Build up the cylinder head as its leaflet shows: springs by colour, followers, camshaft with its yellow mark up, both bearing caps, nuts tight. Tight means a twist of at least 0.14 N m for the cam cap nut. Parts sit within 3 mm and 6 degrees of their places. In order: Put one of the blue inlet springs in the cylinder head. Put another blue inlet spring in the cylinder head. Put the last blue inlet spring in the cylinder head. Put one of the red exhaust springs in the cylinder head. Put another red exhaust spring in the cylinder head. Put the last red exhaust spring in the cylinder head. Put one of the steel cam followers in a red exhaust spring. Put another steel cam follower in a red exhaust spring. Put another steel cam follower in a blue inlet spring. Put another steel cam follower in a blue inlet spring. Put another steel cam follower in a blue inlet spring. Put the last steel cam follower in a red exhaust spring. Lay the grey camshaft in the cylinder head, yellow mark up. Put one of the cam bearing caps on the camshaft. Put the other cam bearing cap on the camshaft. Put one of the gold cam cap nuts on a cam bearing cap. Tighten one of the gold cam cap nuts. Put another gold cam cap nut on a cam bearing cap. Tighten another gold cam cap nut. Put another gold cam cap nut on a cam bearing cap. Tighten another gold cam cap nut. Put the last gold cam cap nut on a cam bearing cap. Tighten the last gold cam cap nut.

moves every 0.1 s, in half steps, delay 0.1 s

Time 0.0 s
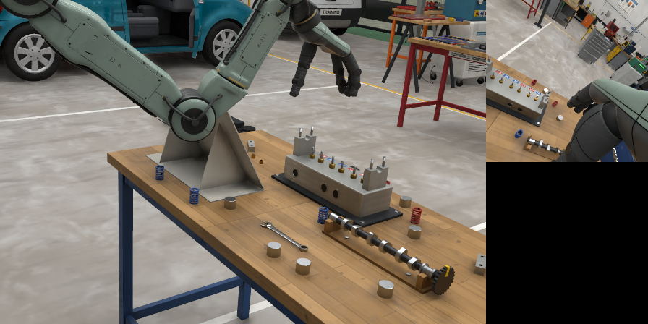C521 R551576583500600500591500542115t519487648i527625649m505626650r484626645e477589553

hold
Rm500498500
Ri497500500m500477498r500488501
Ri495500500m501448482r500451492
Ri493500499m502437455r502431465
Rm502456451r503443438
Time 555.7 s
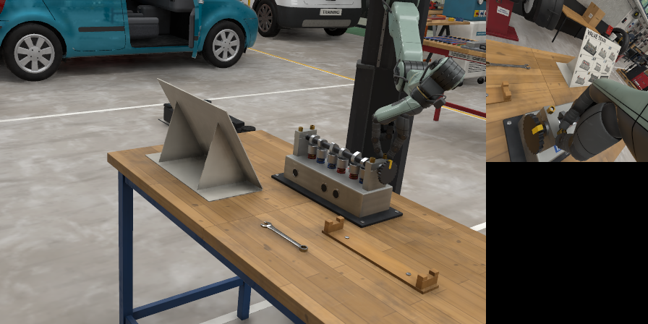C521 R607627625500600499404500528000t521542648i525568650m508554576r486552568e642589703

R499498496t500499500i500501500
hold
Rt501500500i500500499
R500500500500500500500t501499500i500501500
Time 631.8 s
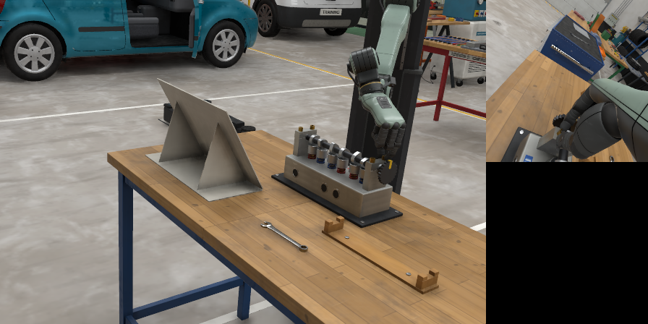C521 R606627623501600500540499408000t520543649i523568650m508554576r486552567e618605722

R493500495499514502500
R493500495499514502500
R492498497500516500500
R492498497500516500500
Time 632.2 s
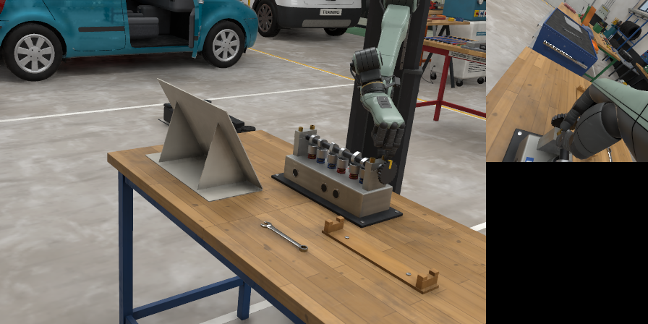C521 R606627623501600500530499405000t519543649i523568650m508554576r486552567e620607723

R492500497499516502500
R492498497499514502500
hold
R491498497500504500500t513542479i507463480
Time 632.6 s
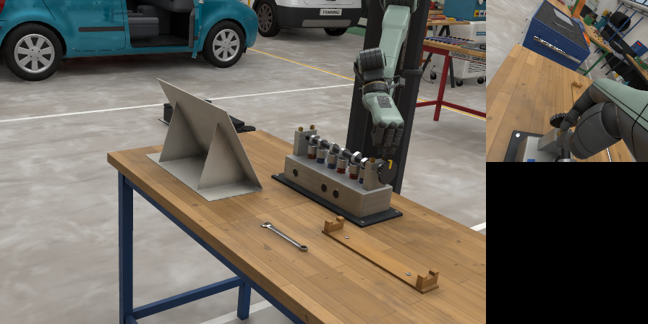C521 R606627623501600499521499402000t518543649i523568650m508554576r486552567e621609724

hold
hold
R491498497499506502500
R491500497499508502500
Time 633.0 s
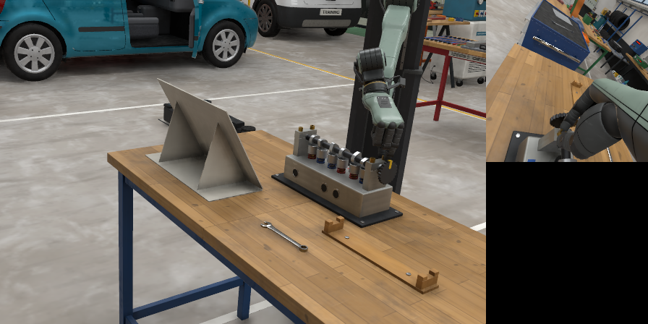C521 R606627623501600500520499402000t519543649i522568650m508554576r486552567e621609724

R491500497499510502500
R491498497500510500500
R491500497500510500500t514542479
R491500497499508502500
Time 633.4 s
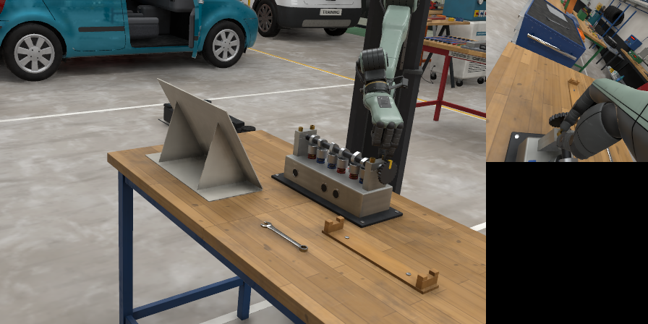C521 R606627623501600499514499401000t518543649i522568650m508554576r486552567e622609725

R491500497501506503500
hold
Rt502537481i507468481
R520500497
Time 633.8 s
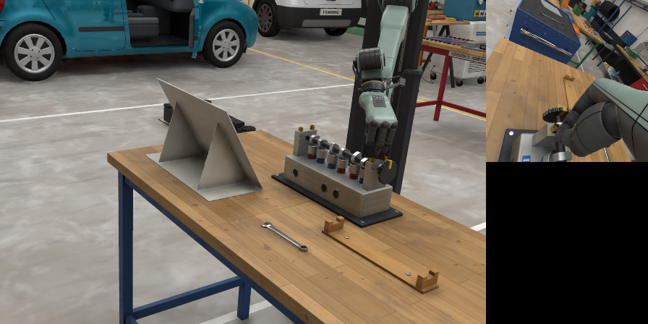C521 R602627623500600500510500401000t524549647i523560648m508554576r486552567e622609725

Rt496498502i499507503m499499514r500497512
Rt497501502i499503503
R511504498
R502506501t503512496i502490496m500500501r500500501
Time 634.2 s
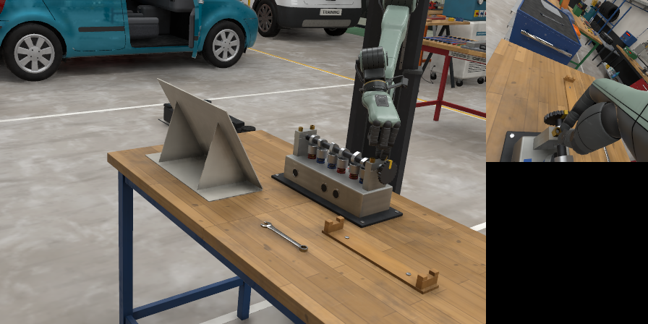C521 R604627622500600499510499401000t516547649i522566651m508552589r487548578e622609724

R493504502t506524489i504478489m500500496r500500497
R490504503t507526488i505476487
Rt504514493i501480490m500500496r500500496
Rt504509496i498483492m501500496r500500497
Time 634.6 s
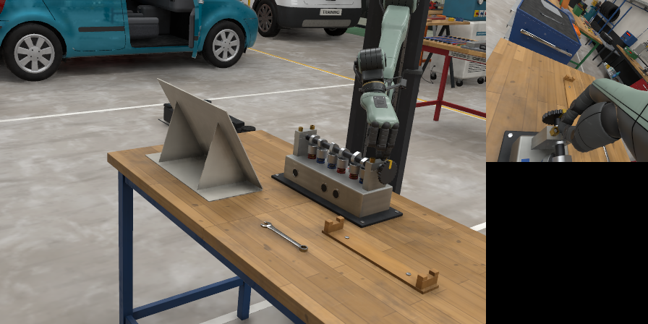C521 R602627622500600500511500401000t516560644i525562649m508553586r487548576e622609724

R500498506t506508498i501485494r500500497
Rt508508498i503487495m500500496r500501497
Rt508507498
R504502499t507501500i501494497m500499500r500500501
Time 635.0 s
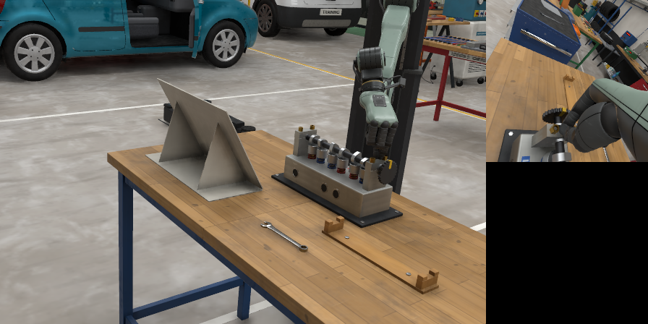C521 R602627623500600500511500401000t514559645i524561649m508553581r486549572e621609724

Rt506487503i498506500m500500503r500499505
Rt505479503i496514501m500497506r500499507
Rt505480504i497514502m500500507r500500506
Rm500500503
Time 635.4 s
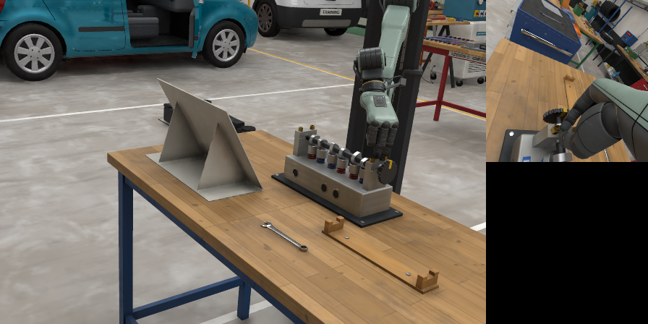C521 R603627623500600500511500401000t518543648i522571649m508551585r487548578e621609724

Rm500501502
Ri500501500m500501502
hold
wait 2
R500500500500498500500
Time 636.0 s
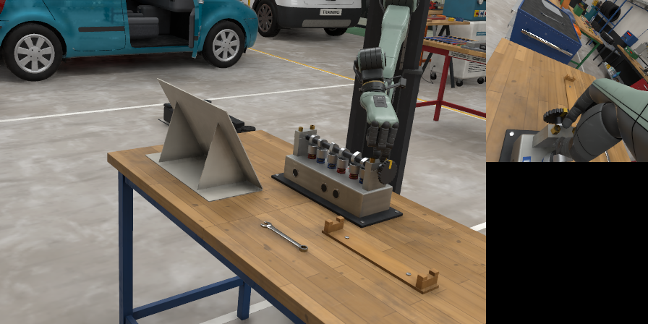C521 R603627623500600500511500401009t519536649i521576650m508553590r487549580e622609724

R502500501500494500500
R504500501500486500500
R508502503498476499500
R508504503500470500500
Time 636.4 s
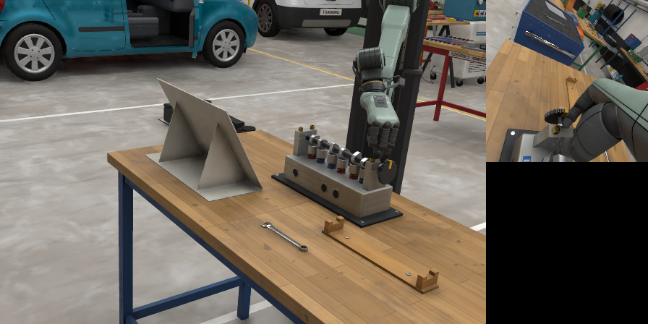C521 R603627623500600500516500401009t519536649i521576650m508553590r487549580e621608724

R509504503500468500500
R508502501501470498500
R508500503501472498500
R506500502500478500500
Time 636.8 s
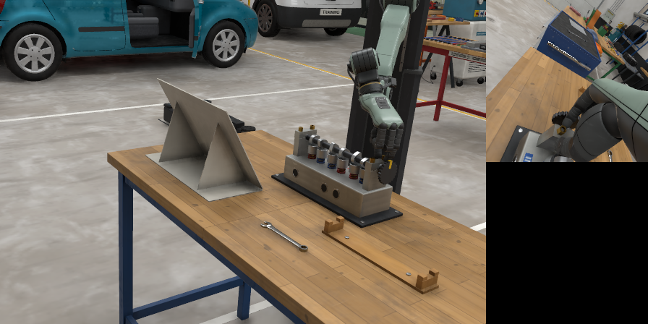C521 R605628623500600500539500408009t519536649i521576650m508553590r487549580e618606722

R506500502500486500500
hold
R500500500500498500500
R500500500
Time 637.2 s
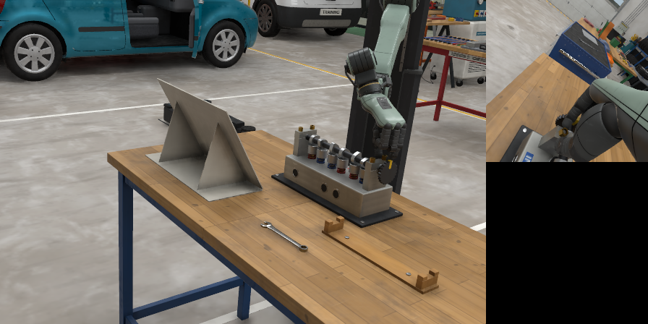C521 R606628623500600500549500413009t519536649i521576650m508553590r487549580e617604721

hold
Rt500503500i500498500
R501500498t500507500i500494500
R501498496
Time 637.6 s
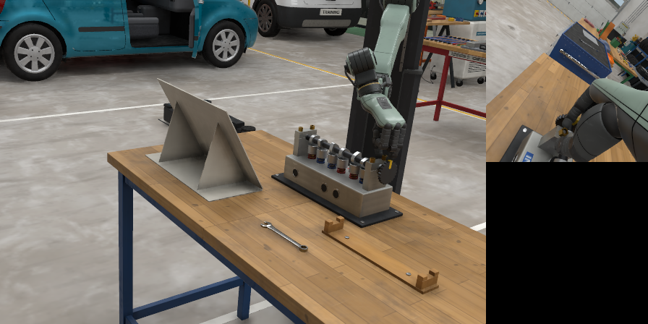C521 R606628623500600500550500413007t519538649i521575650m508553590r487549580e617604721

R501498496t500506500i501494500
Rt500501500i501494500
Rt501509497i501493498
Rt503524491i504478491m500500497r500500497
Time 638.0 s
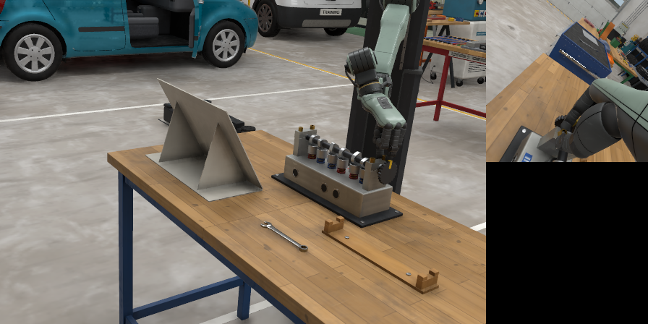C521 R606628623500600500550500413001t519541650i521570651m508553590r487549580e617604720

Rt505538482i507466482m500499496r500500496
Rt506542479i508462479
Rt505541480m500500496r500500497
Rm500500496r500500497
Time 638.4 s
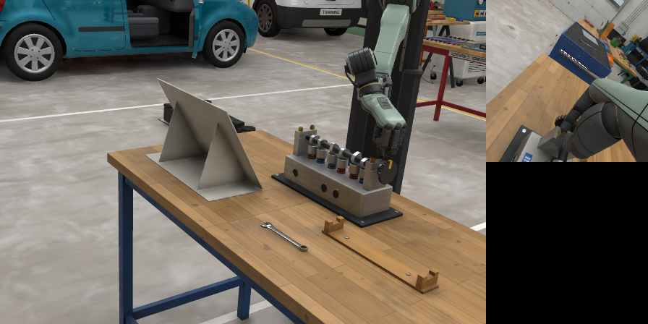C521 R606628623500600500549500413000t520543649i522568650m508552586r487549576e617604720

Rm500500496r500500497
Rm500500496r500501497
hold
Rm500500496r500501497
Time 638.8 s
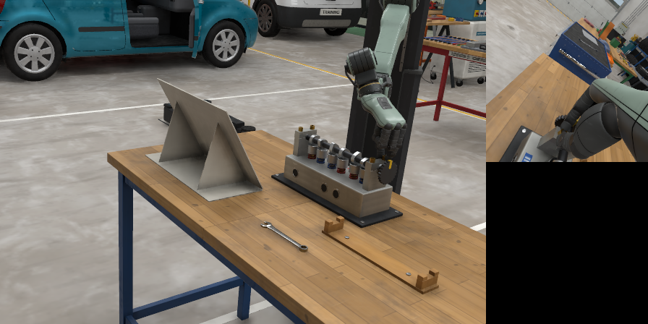C521 R606628623500600500549500413000t519543649i522568650m508552580r487549572e617604721

hold
Rm500501497r500501497
hold
hold
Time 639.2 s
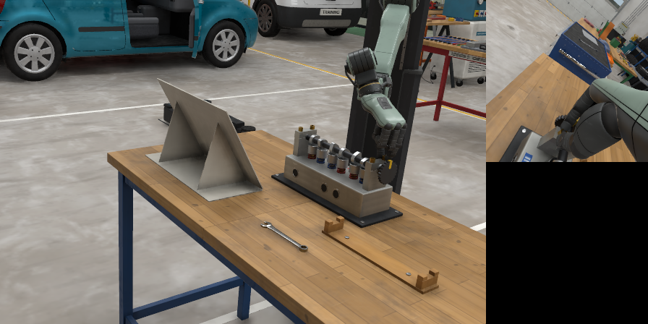C521 R606628623500600500549500413000t519543649i522568650m508553577r486551568e617604721

hold
R500498500500506500500
R500498500500514500500
R501498498500518500500
R501498498500518500500
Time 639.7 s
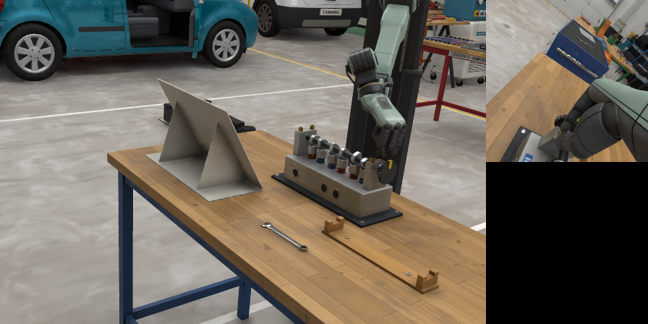C521 R606628623500600500545500411000t519543649i522568650m508553576r486551568e618605721

R501498498500516500500
R501498498500516500500
R499498497500518500500
R499498497499518502500
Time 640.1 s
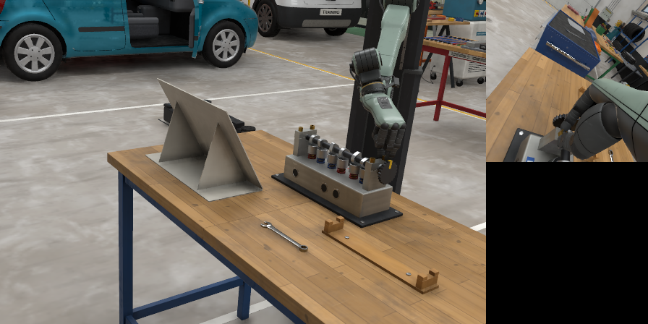C521 R606628623501600500533500405000t517543649i522568650m508553576r486551568e620607723

R498498499499518502500t510541480m500501499r500501499
R498498499500516500500
R496498499500510500500
hold
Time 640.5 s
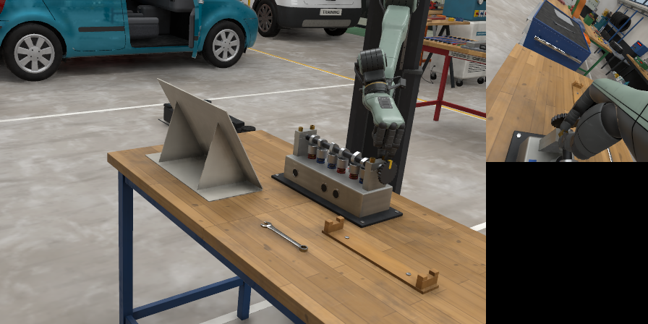C521 R607628623501600499520499402000t515543648i522568650m508554576r486552567e622609724

hold
R494500498501502503500t513541480
R494500498501504503500
R492500497502506501500
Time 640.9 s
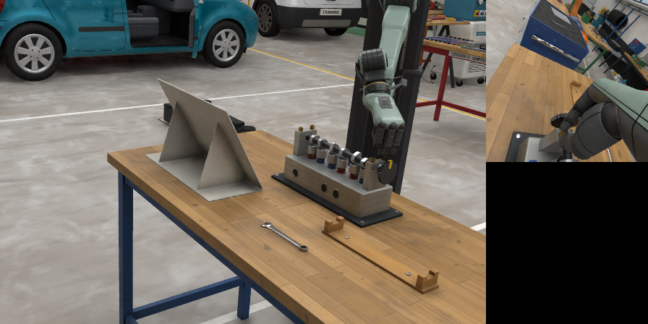C521 R607628623501600499519499402000t515543648i522568650m508554575r486552567e622609725

R492500497500506500500
R492500497499506502500t514541480i507464480
R492500497501506503500
hold
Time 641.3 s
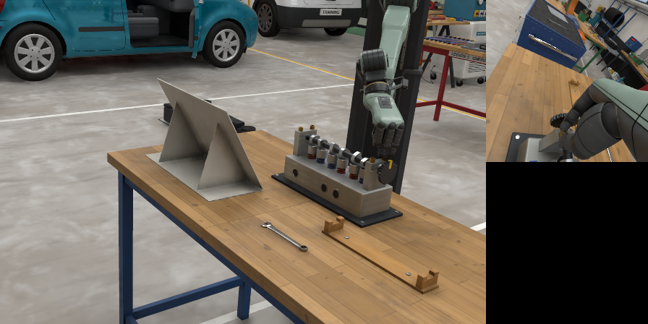C521 R606628623501600499516499401000t515543648i523568650m508554575r486552567e623610725

hold
Rt508522492i502481492
Rt500501500i500501500
Rt500499500
R492500499i501501500
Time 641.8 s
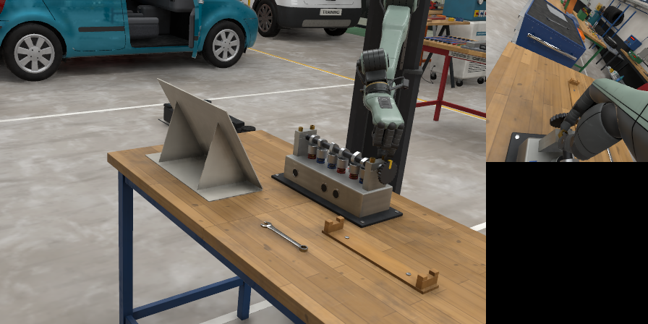C521 R606628623501600499515499401001t515541649i522569650m508554575r486552567e623610725

Rt500500499
R497500501500502500500i500501500
Rt500495500i499504500m500500501r500500501
Rt502493500i498508499m500499506r500498506
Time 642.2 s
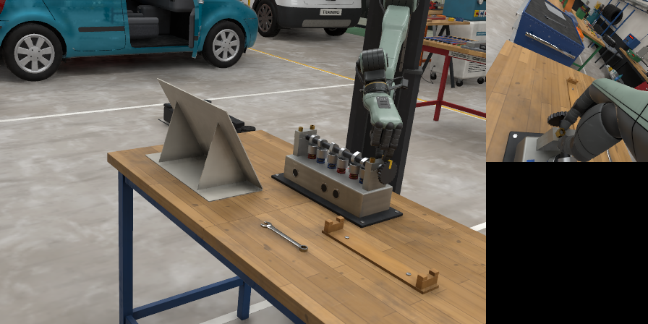C521 R605628623500600499513499401002t515541648i523571650m508554575r486552567e622609725

Rt503495500m500498508
Rt503498500i499503500m500497507r500499506
Rm500499505r500499506
Rt502500500m500499504r500499506
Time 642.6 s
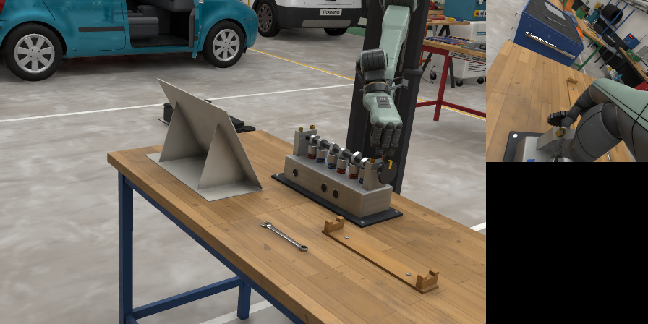C521 R605628623500600499513499401010t518535648i521578650m508551584r487550574e622610725

Rm500500503r500499504
Rm500500503
Rr500500501
R500494500m499501502
R500482500
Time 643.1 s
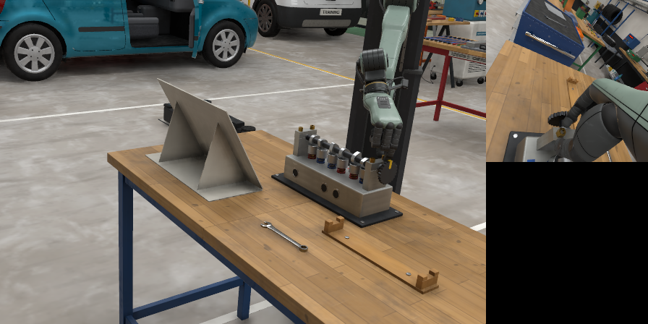C521 R605628623500600499513499401010t519535648i521577650m508551589r487549579e623610725

R500472500
R503468499502500501500
R506468506
R510470519
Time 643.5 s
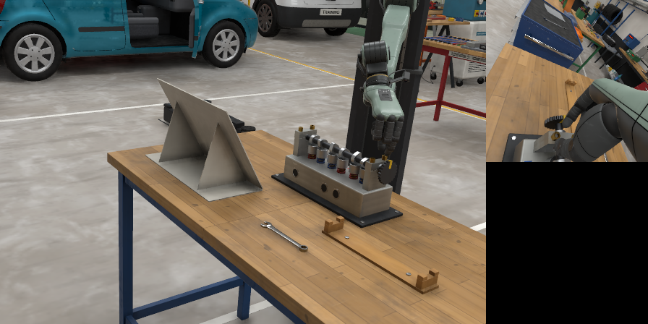C521 R606622623500600500513500401010t519535648i521577650m508552589r487549580e622608723

R520472535500502500500
R533472552500504500500
R546478563501506498500
R554486568503508499500
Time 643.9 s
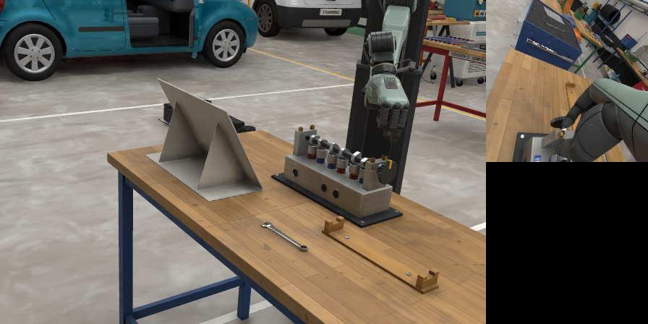C521 R611615632500600499511499401010t519535648i521577650m508552589r487549580e624610725

R555494566502506501500
R550498556502504501500
R540500544503504499500
R527500531
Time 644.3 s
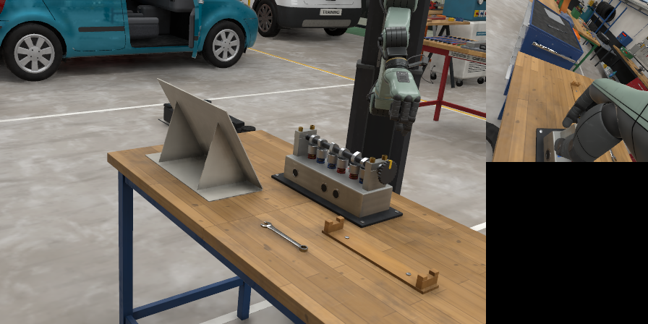C521 R622614645500600499507499400010t519535648i521577650m508552589r487549580e631618733

R517500519
hold
hold
hold
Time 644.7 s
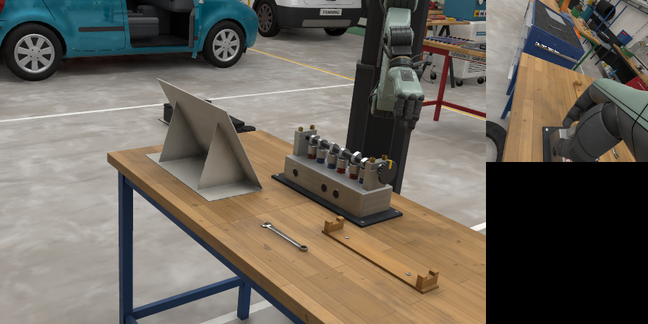C521 R625614648500600500506500400010t519535648i521577650m508552589r487549580e633620736

hold
hold
hold
hold
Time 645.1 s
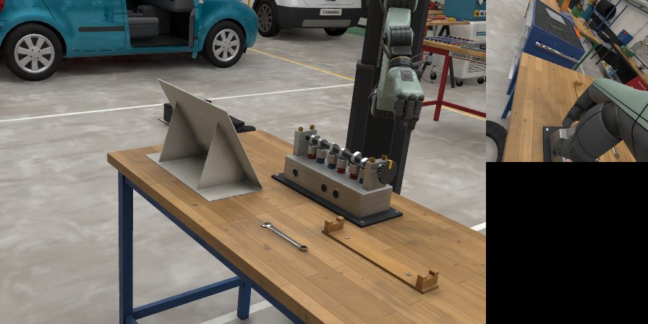C521 R625614648500600500506500400010t519535648i521577650m508552589r487549580e633619735

hold
hold
hold
hold
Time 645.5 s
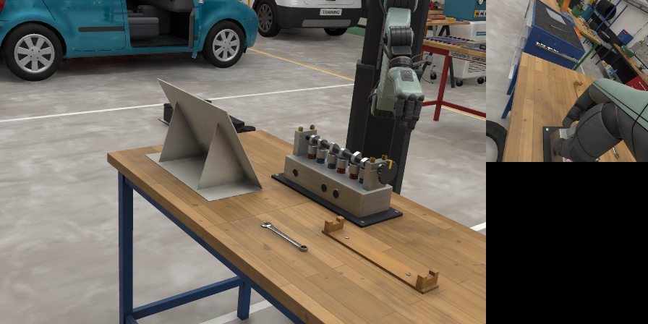C521 R625614648500600500506500400010t519535648i521577650m508552589r487549580e633619735

done
